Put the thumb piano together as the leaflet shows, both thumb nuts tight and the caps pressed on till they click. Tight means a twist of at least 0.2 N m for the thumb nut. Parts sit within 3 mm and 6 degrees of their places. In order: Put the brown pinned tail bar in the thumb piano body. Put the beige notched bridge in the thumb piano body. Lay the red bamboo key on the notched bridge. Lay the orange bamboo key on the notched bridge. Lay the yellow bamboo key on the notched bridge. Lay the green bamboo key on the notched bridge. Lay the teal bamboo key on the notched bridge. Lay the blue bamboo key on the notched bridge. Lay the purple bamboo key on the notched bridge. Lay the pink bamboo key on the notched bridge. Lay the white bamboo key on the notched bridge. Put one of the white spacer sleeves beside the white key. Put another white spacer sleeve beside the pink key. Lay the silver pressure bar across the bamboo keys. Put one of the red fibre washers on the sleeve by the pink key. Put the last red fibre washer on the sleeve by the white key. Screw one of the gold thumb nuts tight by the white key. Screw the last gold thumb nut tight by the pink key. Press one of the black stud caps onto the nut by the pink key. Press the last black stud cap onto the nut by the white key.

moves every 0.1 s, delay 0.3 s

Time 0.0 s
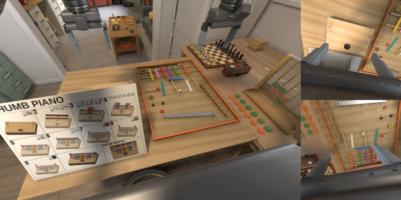C550 R563554366500600500402500479110e596485314 L442556367500600500598500522110e439497303 E487551

hold
E510501
E535505
E567509
E592512
E600513
E587511
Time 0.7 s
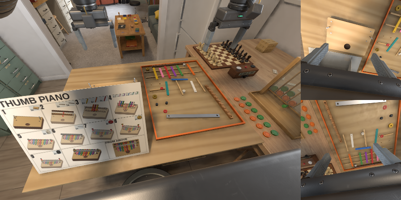C551 R568554364500600500402500483110e600485310 L448556369500600500598500517110e442497306 E490551

E557508
hold
hold
hold
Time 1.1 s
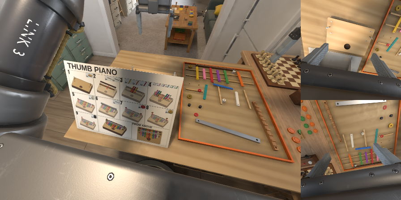C554 R617553324500600500403500525110e623484263 L509555379500600500597500475110e478496324 E514554

hold
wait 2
R500499500 L500499500
R500495500e500496500 L500496500e500496500
R500488500e500489500 L500489500e499488500
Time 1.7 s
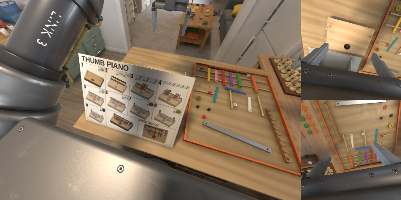C555 R622553317500600500405500531110e625484255 L519555379500600500595500469110e484496325 E518555

R499481500e500481500 L499480500e500481499
R499475499e498476500 L499473499e503478497
R499473499e498476500 L500473499e504477497
R500476500e499478500 L500477500e502479499
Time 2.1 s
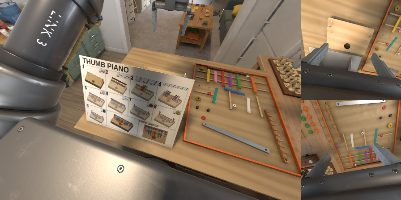C555 R622553317500600500405500531110e624485255 L519554378500600500595500469110e483496325 E518555

R500479500e500479500 L500479501e501479500
R500479500e500479500 L500479501e500479500
R500479500e500479500 L500479500e500479500
R500479500e500479500 L500479499e500479501
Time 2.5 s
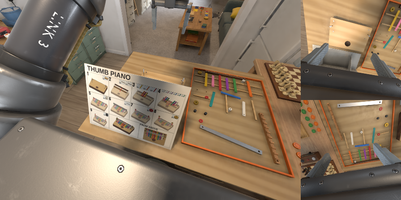C555 R622551317500600500405500531110e624485255 L518553379500600500595500469110e485496324 E518555

R499481500e501480500 L500482499e498480502
R499487500e503483500 L500487500e495482505
R500494500
hold
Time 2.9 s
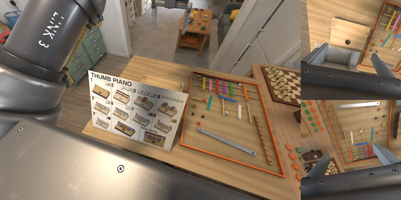C555 R622552317500600500405500531110e624485255 L519553378500600500595500469110e485496324 E518555

hold
hold
hold
B500500501
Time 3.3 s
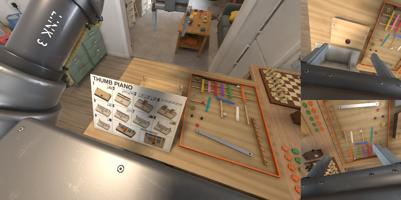C555 R622553317500600500405500531110e625484255 L519555378500600500595500469110e484496325 E518555

B500500506
B500500516
B500500527
R498500502 L497500501 B500500538
